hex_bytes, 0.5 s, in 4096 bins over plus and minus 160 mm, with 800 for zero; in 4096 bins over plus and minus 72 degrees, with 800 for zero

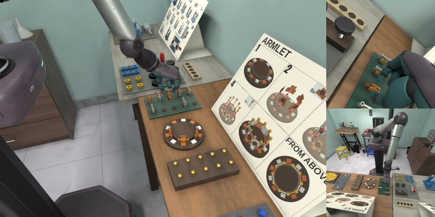R -10 485 685, 0 100 -1, 97 1 25, 10, tips 15 29 124, 15 65 125, 7 43 74, -10 40 66, -21 39 59. Base. Camera 525, -4 64 77, 100 7 0

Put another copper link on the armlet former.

7FD80184E7F58007FFF7F80083E8008057BC802800800800800800800800800800800800800
